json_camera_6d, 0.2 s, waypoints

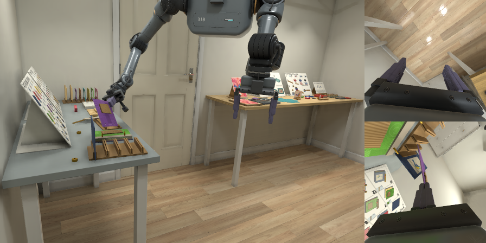R -335 -79 1104, 7 40 -91, 93 -35 -8, 1. L 218 -15 740, -6 96 27, 95 14 -28, 94. Base. Camera 397, 6 -96 -27
{"right": {"position": [-0.335, -0.079, 1.104], "rotation": [0.355, 0.847, 0.395, 0.932, -0.352, -0.084], "gripper": 0.001}, "left": {"position": [0.218, -0.015, 0.740], "rotation": [0.308, -0.236, 0.922, 0.950, 0.138, -0.282], "gripper": 0.094}, "base": [0.000, 0.000, 0.000]}

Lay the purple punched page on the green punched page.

{"right": {"position": [-0.327, -0.077, 1.114], "rotation": [0.473, 0.828, 0.301, 0.881, -0.437, -0.183], "gripper": 0.000}, "left": {"position": [0.218, -0.015, 0.740], "rotation": [0.308, -0.236, 0.922, 0.950, 0.138, -0.282], "gripper": 0.094}, "base": [0.000, 0.000, 0.000]}
